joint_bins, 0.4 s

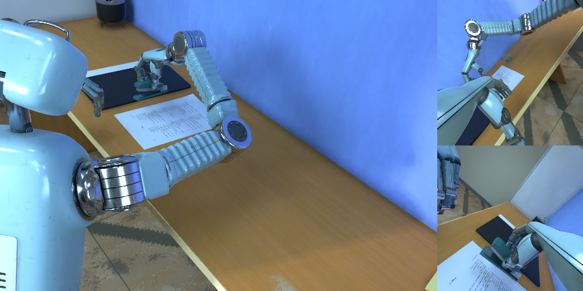R joints 85 59 -26 88 85 -75 -7, 703 -105 109, -1 0 -100, 65 76 -1, 20, tips 16 70 127, 25 106 128, 7 107 128, -11 107 122, -28 102 106. L joints 90 76 -35 125 101 -73 11, 501 60 105, -8 16 -98, -45 87 18, 108, tips 16 -23 126, 25 -155 127, 6 -155 127, -11 -156 122, -28 -156 103. Torso joints 126. Camera -467 -413 750, 81 5 -58, 13 -99 9

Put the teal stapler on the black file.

165 85 101 69 85 141 149 12 128 128 128 128 128 128 128 128 128 128 128 128 128 128 128 128 128 128 128 128 128 128 255 128 128 128 128 128 128 128 128 128 128 128 128 128 128 128 128
